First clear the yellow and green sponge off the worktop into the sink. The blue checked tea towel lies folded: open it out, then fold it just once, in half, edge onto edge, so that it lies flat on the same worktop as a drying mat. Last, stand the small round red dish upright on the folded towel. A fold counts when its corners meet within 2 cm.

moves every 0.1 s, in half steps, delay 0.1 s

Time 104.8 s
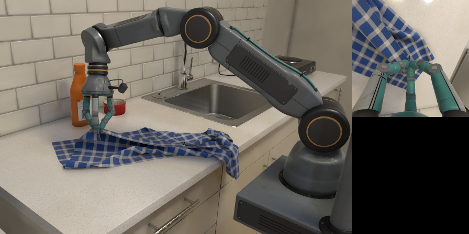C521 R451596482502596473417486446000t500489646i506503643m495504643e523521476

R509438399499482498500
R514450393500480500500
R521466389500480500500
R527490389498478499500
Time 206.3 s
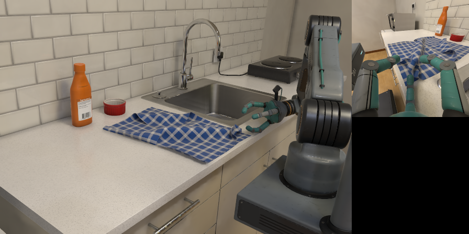C521 R577604537411516457470549582058t500465646i530517646m463521646e624523531

R505442503519500465500m505498501
R502440501520500463500m507496501
R502440499520498463500
R502444499518500463500
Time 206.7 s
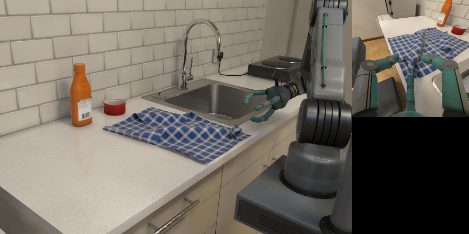C521 R578597538416536460478546586056t500464646i530517646m468519647e621510522

R502460499513500475500
hold
hold
hold
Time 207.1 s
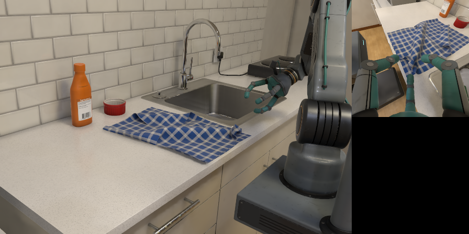C521 R579591538422550463485542589055t500464646i530517646m469518647e616499512

hold
R461500503506500486500t500494500i506503500m495503500
R425502508513502473500t500482500i516509500m485509500
R394502509518504461500t500481500i517510500m484509500
R390502510519506459500
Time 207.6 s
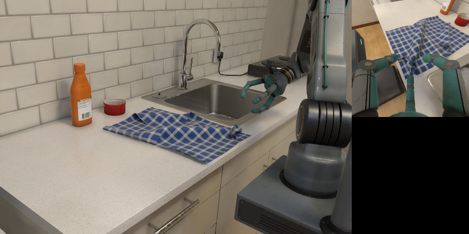C521 R572591539427558465488540591076t500453647i540523647m461523647e608495508

R390502510521506458500
R388502510521506460500i502501500
R388502510521506460500
R388504510521506460500
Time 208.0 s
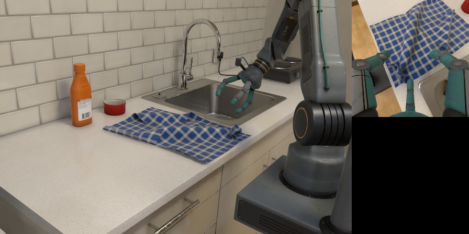C521 R555593541441576473499532595094t500444646i548528647m453527647e597490501

R388504510521504460500
R386504511521504460500
R387504513521504460500
R387504513521506460500
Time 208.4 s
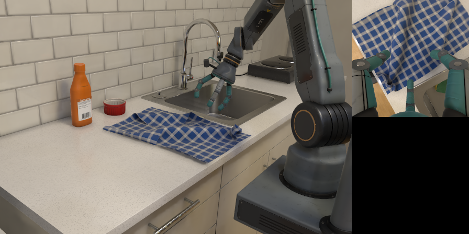C521 R537594543461591484507520598094t500444646i548528647m453527647e584489495

R389504514521506460500
R388506517523506464500
R387510519523504480500
R382512525527502500500
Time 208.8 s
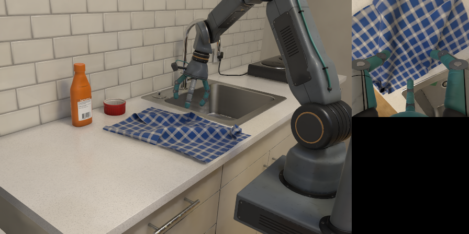C521 R518595546483599496513506599094t500444646i548528647m453527647e569493494

R381514529529500519500
R380514532530498531500
R381516534529496535500
R382518537530496537500
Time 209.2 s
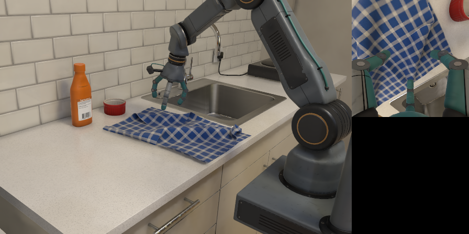C521 R498598552479597512513490599094t500444646i548528647m453527647e559498495

R384522539530496539500
R393528538530496537500
R418542533521498527500
R447554526
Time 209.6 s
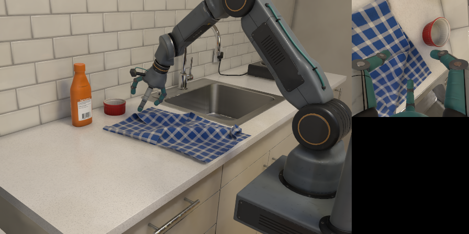C521 R474602559458586529514475596094t500444646i548528647m453527647e549506498

R475546516
hold
hold
hold
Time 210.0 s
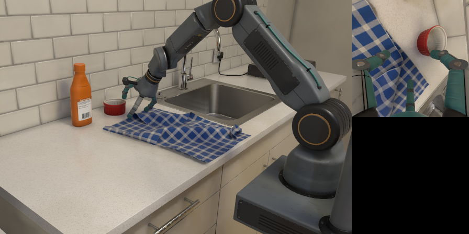C521 R469609562454583531515473595094t500444646i548528647m453527647e546510500

hold
hold
R502498501
R505498503
hold
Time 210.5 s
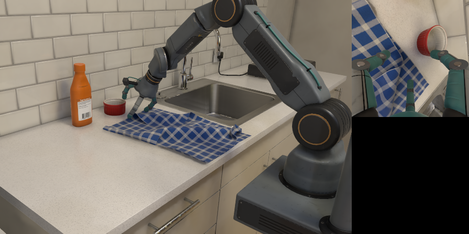C521 R469609562454583531515473595094t500444646i548528647m453527647e546510500

hold
hold
hold
R502514501
R503528503499500502500
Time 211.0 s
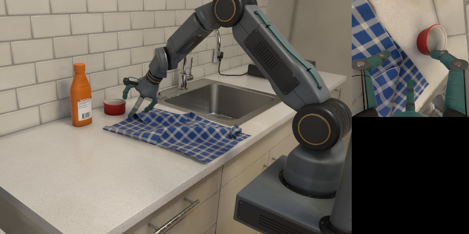C521 R470609562454583531515473595094t500444646i548528647m453527647e546510500

R503536503
R501530502
hold
hold
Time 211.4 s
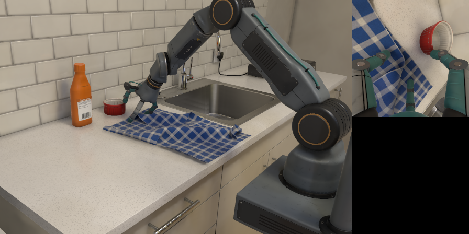C521 R470614563453583531516473595094t500444646i548528647m453527647e545513502

Rm498500500
hold
Rm497500500
R500502500
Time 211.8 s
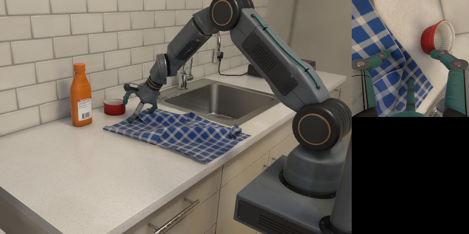C521 R470615563453583531516473595094t500444646i548528647m454528646e545513502

hold
R499502498t500497500i502501500m494501500
R497502497m493501500
Rt500494500i504502500m490503500
R494500495t500494500i503502500m489503500
R494500495t500492500i504503500m487504500
R494500495t500493500i503502500m486504500
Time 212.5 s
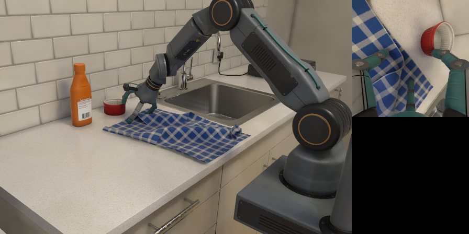C521 R469615562453583531516473595102t500440647i552530647m451530647e544513502

R495502497t500492500i504502500m484505499
R495502497t500494499m484504498
R495502497t500493499i504502500m483505497
R495502497m483504497
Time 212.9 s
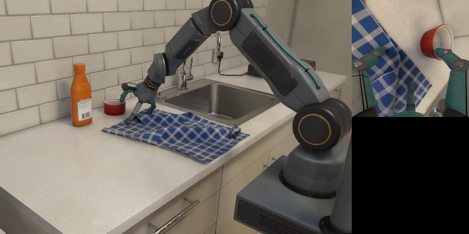C521 R468614562454583531515473595115t500431646i556532647m445533647e544513501

R495502497t500494499i504503500m482505497
R495502497m484503496
R494504495t500498500i504503500m484503496
R494504495t500502501m486502496
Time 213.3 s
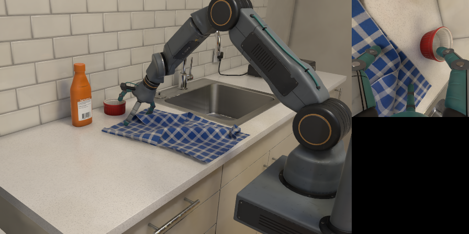C521 R467614561454583532515472595131t500425645i560535647m435538646e543513501

R494502495t500500501i504502499m486502496
R494502495t500500501i503501500m487501497
Rm490499498
Rm494497499
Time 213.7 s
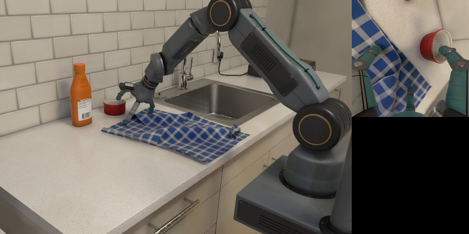C521 R466614561454583532515472595139t500425647i564537647m428542644e543514501

Rm496496500
Rt500501500i499500500m499496501
Rt500505501i494497501m509494504
Rt500510502i488493503m516490506
Rt500514502i482489503m523486506
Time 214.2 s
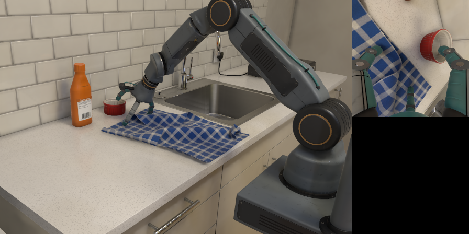C521 R466614561454583532515472595134t500428647i561536647m429542645e543513501

R498502499499500502500i487492502m519487505
Rt500491498i511506497m496499498
Rm487504496
Rt500488498m484505495
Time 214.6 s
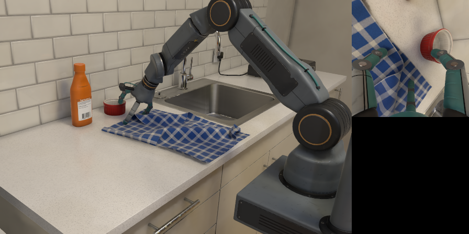C521 R466614561454583532515472595121t500430647i559534648m443536649e543514501

R499502498t500493498m487503495
Rm489502496
Rt500497499
Rm493500498
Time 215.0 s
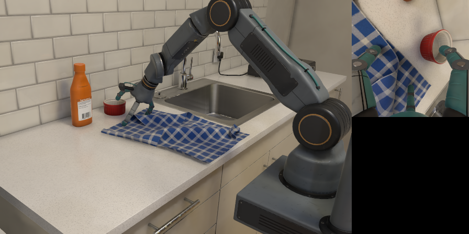C521 R466614561453583532515472595135t500424646i564537646m434539645e543514501

Rm494499499
Rm495498499
Rt500500501m496498500
R502502499496500501500m496497500
Rt500501500m497497500
R501504504497502503500t500501500m497497500
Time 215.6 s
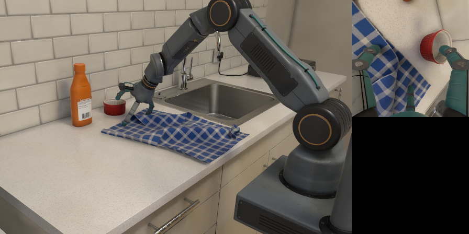C521 R466614561453583531515473595136t500423646i564537646m433539645e543514501

R498504509497506503500t500502500m497496500
R498504515499508504500m498496500
R498504521499510504500m498497500
R497506524499510504500m498498501
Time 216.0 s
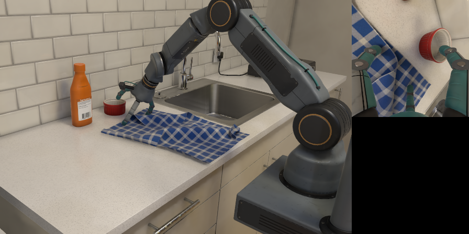C521 R466613562454583533518473595133t500425646i564537646m434536646e543514501

R496506528499512504500
R495506526499512504500m497501500
R496506528499512504500
R495506526500510506500
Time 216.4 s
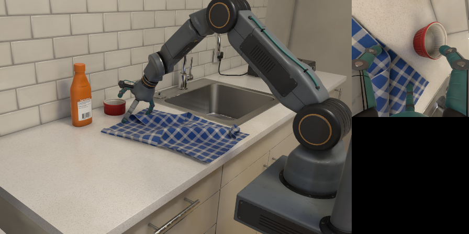C521 R466613566456582536524472593131t500426647i564537646m436535647e542515502

R497506526500510506500m496502499
R498506521499508504500
R497506520499508504500m496502499
hold
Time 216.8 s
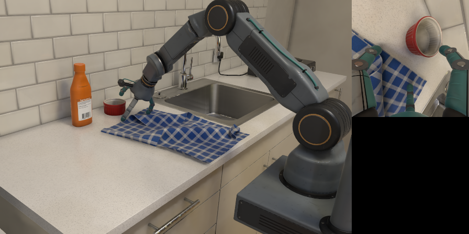C521 R466613570457581539530472591132t500426647i564537646m436536647e542517503

hold
Rm496501500
R501506502
hold
Rm496501499
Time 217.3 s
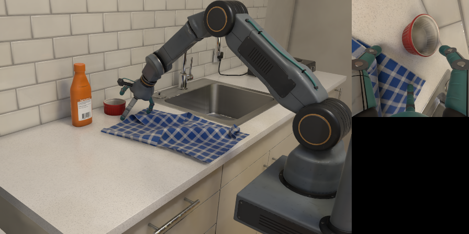C521 R466613572458581540533472590132t500426647i564537646m436537647e541518504

R500498500t500511500i490495500m507496499
R500482500t500512500i489494500m508495499
R498468492499498502500t500510500i489494500m510494500
R496462480501496502500t500506500i489494500m510494500
R494470466500494500500i489494500m511494500
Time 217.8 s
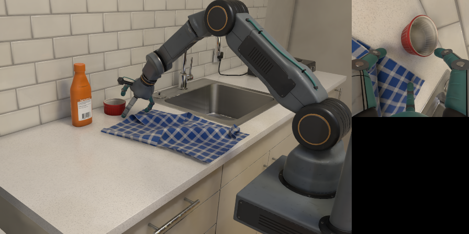C521 R465611572457581540533473591111t500437647i554531646m443533647e542517503

R490484459499492498500t500504500i489494500m510494500
R489492455499492498500t500506500i491495500m510494500
R488498452499490498500t500508500i496497500m504497500
R490498453499490498500t500509500i497498500m504497500
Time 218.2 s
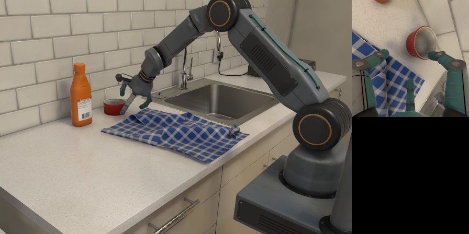C521 R464608566456581538529473592089t500442647i542524646m455526647e542513500

R490500453499490496500t500509500m504498500
R488498453499492496500t500499500i496498500
R488500452499492496500t500508499i486492497m516491497
R490500453499492498500t500503500i497498500m503498500
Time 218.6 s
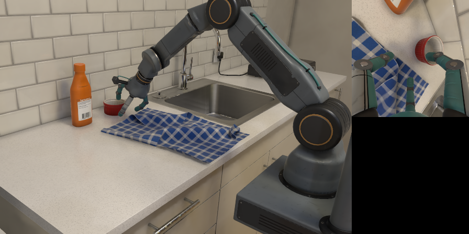C521 R461608557455582535523472593076t500451647i538522646m461523647e541511495

R490500453499492498500t500514498i489494497m512493497
R490498453499492498500t500500501i507504501m493504501
R488498452499490498500t500498500i507504501
R488500453499490498500t500495501
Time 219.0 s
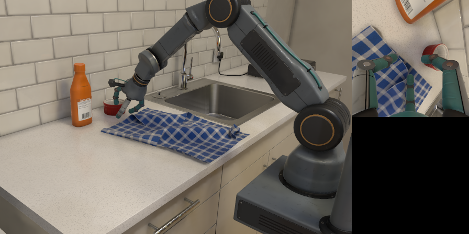C521 R459608549455583533518472594062t500459646i532519645m467519646e540510492

R489504457499492498500
R494512464499494498500
R495522476499496498500
R499524490
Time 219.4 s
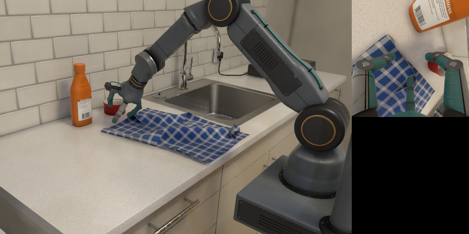C521 R457609542454583531513472595073t500455647i538522646m461522646e539509490

R501518496
hold
hold
hold
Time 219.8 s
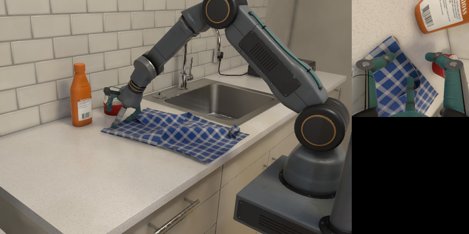C521 R457613541455584530512472595073t500455647i538522646m461522646e538511490

R502506501
R502512501
R502518501
R502518501
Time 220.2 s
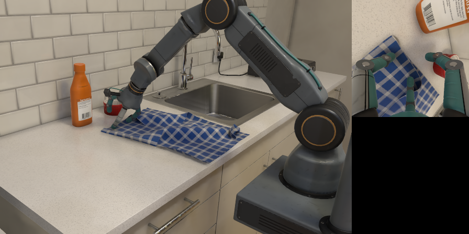C521 R457614541455584530512472595073t500455647i538522646m461522646e537511490

R502514501
R501506502
R500504506500502500500
R498504513500504500500
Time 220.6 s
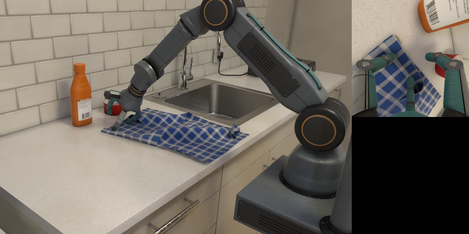C521 R457616541454584530513473595072t500456647i538522646m462523646e537512491

R494504521500506500500
R492504528500510500500t500499500
R489502534500512500500
R491502540502514499500m499500501
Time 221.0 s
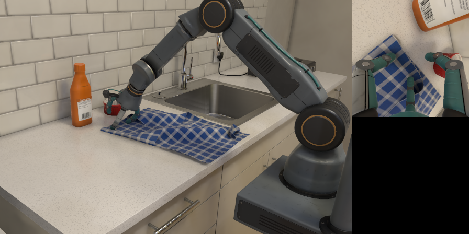C521 R455616545456584532517473595072t500455646i538522646m462522646e536514492

R490502543502514499500
R490502543502516499500
R491502540501514502500
R494502537501514502500
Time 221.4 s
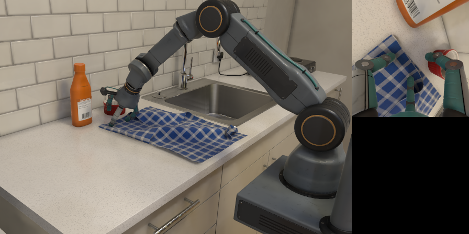C521 R454616550459584535524473593072t500455646i538522646m462522647e534517494

R497502526m498500500
hold
hold
Rm497501500
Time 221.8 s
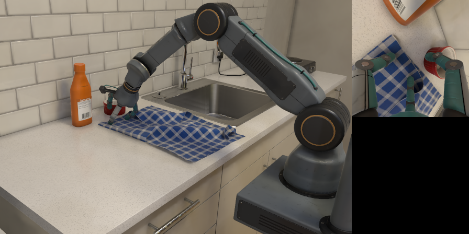C521 R453616554460584537529473592072t500455646i538522646m463522646e533519495

Rm496501501
hold
R501502502502500499500t500503500i496498500m503498500
R499504498t500510499i488493498m512493498
R499504496t500519496i478487493m522487493
R498502494t500526492i470482487m531482487
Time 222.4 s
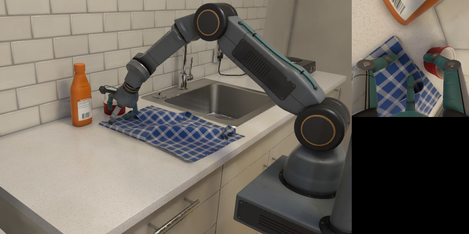C521 R453616554460584537528473592049t500465645i527516644m473516644e533520495

R498498494t500497501i505503502m494503502
R500498494m485509506
R500498494t500488505i516510507m483510507
R500500494
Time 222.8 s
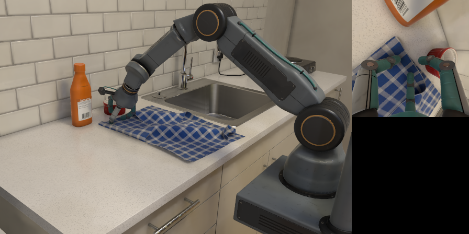C521 R453616553460584538529472592052t500466646i529517646m471517646e533520495

R500502494t500501500i496497499m504497499
R500502494t500508498i485491496m514491496
R500502494t500517494i475486489m524485489
R500502494t500523491i471483484m529483484
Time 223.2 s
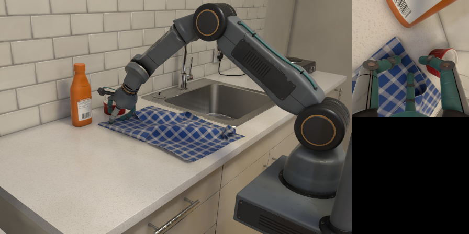C521 R452617552460584537528472592036t500471645i521512644m479512644e533519494

R500500494t500519492i478487488m522488488
R500500494t500489506i517510510m483510510
R500498494t500486508i516512511m484512511
R500498494
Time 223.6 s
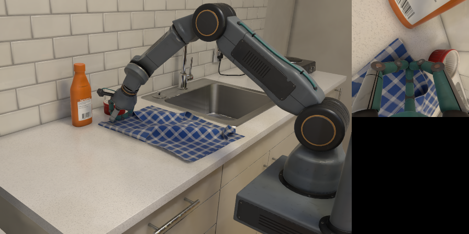C521 R452617551460584538528472592013t500482643i511506642m488506642e532520494

R500500492t500500501i504503502m496503502
R500502492501500498500t500486504i497498499m503499499
Rt500466503i483490492m517490492
Rt500499496i456474478m543475478
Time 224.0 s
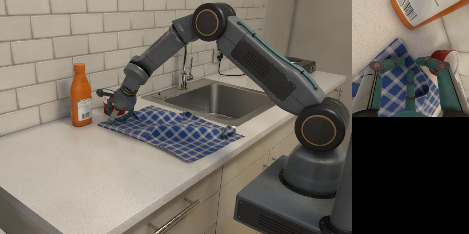C521 R452617550460584538528472592027t500471647i516509644m485509644e532519493

Rt500506499i504502502m496502502
Rt500513500m485510506
R501502502500500500500t500508502i515512503m485513504
Rt500504502i509507502m491507502
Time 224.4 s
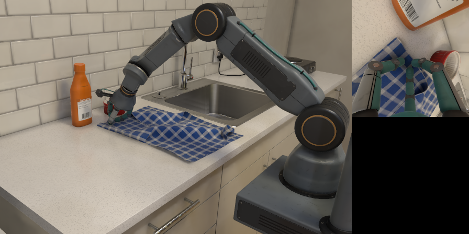C521 R452617549461584538528472592020t500479645i515507646m485508646e532519493

Rt500501502
R502500501t500499501i501502500
R502498499t500497501
Rt500496501m498501501
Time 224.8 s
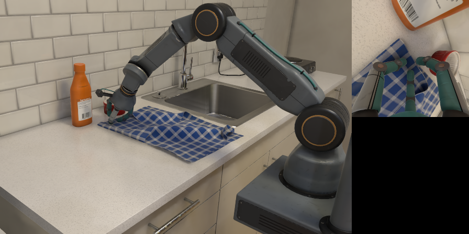C521 R452617550461584538528472592026t500482646i520512647m481512646e532519493

Rt500495501m498501500
Rt500495501m498501500
Rt500495501m498500500
Rt500495500
Rt500495500m500499500
R501502502t500495501
hold
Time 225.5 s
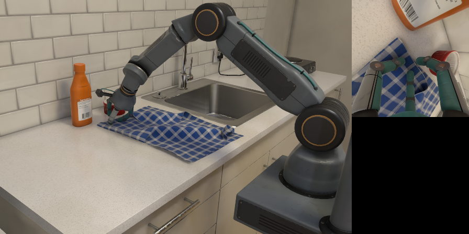C521 R452617549461584538528472592030t500477646i520512646m480511646e532519493

Rt500496502m499501501
R502502501
hold
Rt500495502
hold
Rt500489501i505503500m493504500
R501492502t500474500i516509500m481512500
R501482502t500466499i519511500m474516499
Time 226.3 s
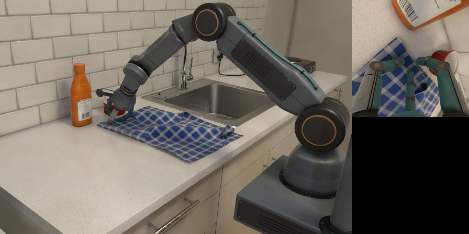C521 R452617550461584538528472592035t500475646i522513646m478513646e532519493

R501480504500498500500t500467498m475515498
R500486508499498502500t500478498m490506499
R499490511499496502500m501499500
R497492511t500510501i488493498m513492500
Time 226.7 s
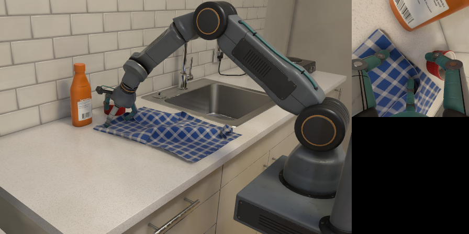C521 R451615550460584537528472592089t500440645i539522647m454527645e533518493

R499494511500496500500t500528500i475485493m526485496
R499494511t500509502i503502501m501499501
R499496511500496500500t500504501i511507502
R499496511m489506502
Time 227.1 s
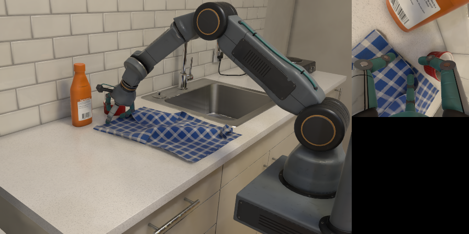C521 R451614552459584536526473593053t500457646i524514644m471517645e533519494

R499494511
R499494511500498500500
R499494511
R499496511500498500500i501500500
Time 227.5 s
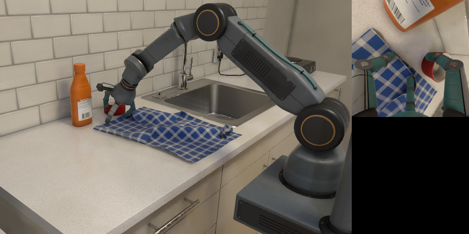C521 R450613554459584535525473593075t500454646i539523647m461523647e533520495

R499496511
R499496511500498500500
R500504506
R501512504
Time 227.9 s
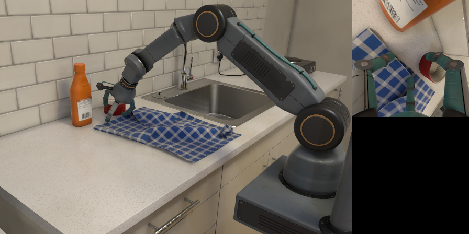C521 R450613556458584535524473593076t500454646i540523647m461523647e533521496

R502520501
R502520499
R502514499
Rm499500500
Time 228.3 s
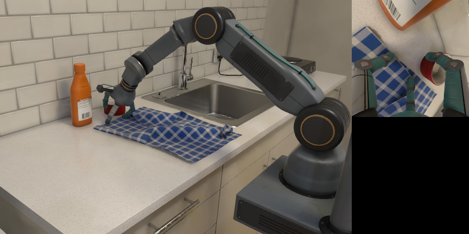C521 R450616556458584535523473593075t500454646i540523647m461523647e532522497

hold
Rm498499500
Rt500498501m497499500
R502508501502500499500m497498501
hold
Rt500497501m497498501
